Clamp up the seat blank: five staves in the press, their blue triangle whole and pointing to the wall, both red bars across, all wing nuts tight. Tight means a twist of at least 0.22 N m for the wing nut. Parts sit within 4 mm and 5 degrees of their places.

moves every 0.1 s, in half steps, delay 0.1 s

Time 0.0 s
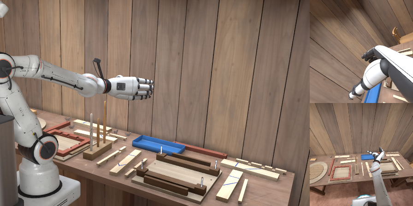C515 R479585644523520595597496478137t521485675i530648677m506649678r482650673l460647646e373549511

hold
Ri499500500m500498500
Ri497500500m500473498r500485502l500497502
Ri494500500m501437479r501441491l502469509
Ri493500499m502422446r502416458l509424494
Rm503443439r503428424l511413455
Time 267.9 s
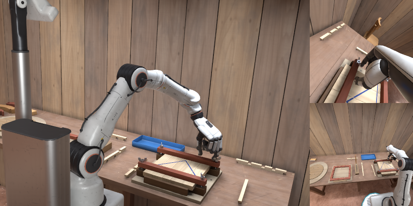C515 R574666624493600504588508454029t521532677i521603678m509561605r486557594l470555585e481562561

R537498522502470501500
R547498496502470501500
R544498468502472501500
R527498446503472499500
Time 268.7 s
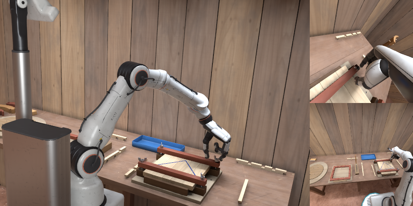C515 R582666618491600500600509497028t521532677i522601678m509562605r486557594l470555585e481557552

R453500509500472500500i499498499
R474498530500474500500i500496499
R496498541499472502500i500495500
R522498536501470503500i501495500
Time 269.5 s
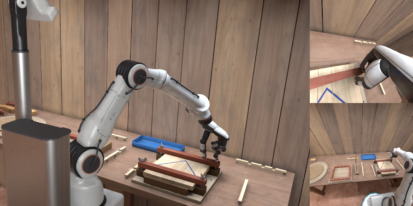C515 R580666624492600495591510540025t521532677i522596677m509561605r486557594l470555585e483557551

R508494440502472501500
R482496444502472501500i499502500
R465498458502472501500
R456498486502472501500
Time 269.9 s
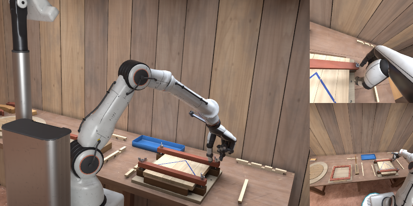C515 R583666614493600494580509559029t521533677i521603679m509562605r486557594l470555585e483555544

R457498512501472503500i500496500
R475500532499472502500i501495499
R499502544499470502500i501496500
R526502537501470503500i501499500
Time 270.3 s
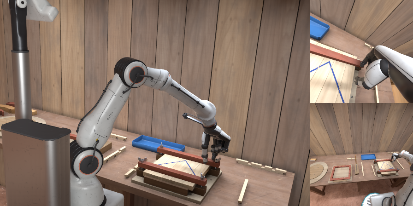C515 R576666615495600493566508575027t521532677i521599678m509561605r486557594l470555585e481553543

R546502521501472503500
R556498494502472501500i500503500
R555498471502472501500i499504500
R538498453502472501500
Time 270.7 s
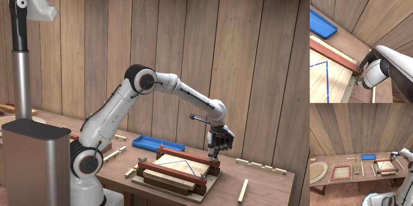C515 R583667620496600491547510588025t521532677i522596678m509561605r486557594l470555585e491561546

R516500442502472501500i499502500
R486498450502474501500
R466498462500474500500
R457498491500472500500i500495500
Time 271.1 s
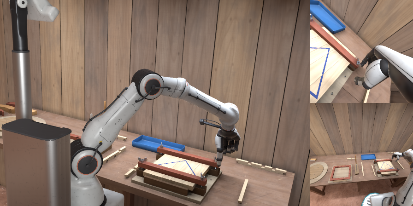C515 R587667610498600492526509596029t521533677i521604678m509562605r486557594l470555585e496563543

R459498517499472502500
R477500539499470504500i501496500
R503500551499470504500
R529500547499470502500i500502500
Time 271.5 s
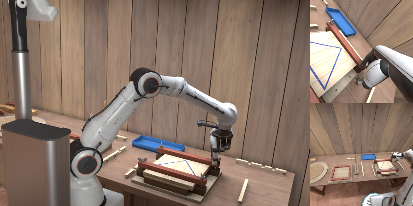C515 R580666614500600492502508600025t521532677i522596678m509561605r486557594l470555585e498566546

R551500531500472500500
R556500501500474500500i499504501
R552498474500474500500i499504501
R535498456500472500500i499502500
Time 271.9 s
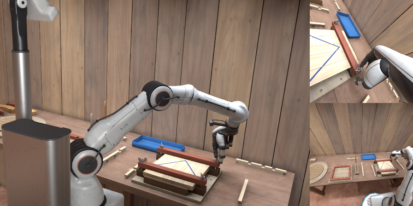C515 R589667620502600491482509598027t521532677i522599678m509562605r486557594l470555585e507577550

R512498449500472500500
R485498460500474500500i499497499
R468496475500474500500i500494499
R470496489497482501500i501495499
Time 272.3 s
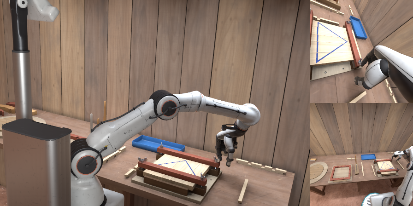C515 R593667611504600493462508592029t521533677i520604678m509561605r486557594l470555585e513583548

Ri501495500
Ri501499500
hold
R496498499t500502500i501498500
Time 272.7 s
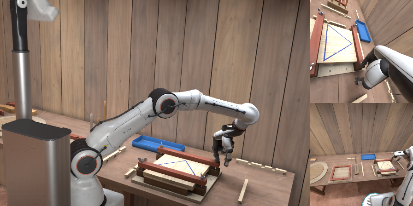C515 R589666610505600493455509589026t521532677i521598678m509561605r486557594l470555585e512582548

R499482497t500508500i500494501
R501462498t500512500i500491501
R500450508504500501500t500503500i500498500r500500499
R493454523509500505500t501509498i501492498m500500497r500500497l500501498
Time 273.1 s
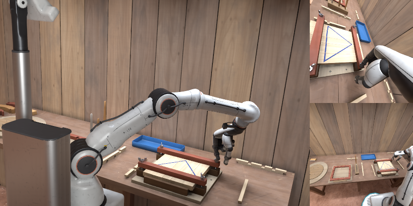C515 R590661610504600493455508589014t521541677i522591679m509561605r486557594l470555585e512582548

R485484541511500505500t500503500i500497500m500501500r500500499l500501500
R480516552509500505500t500503499i500496499
R482534545t500507498i501491498m500500498r500501498l500500498
R491536529502500501500t500501500i499500500m499500501r500500501l500499501
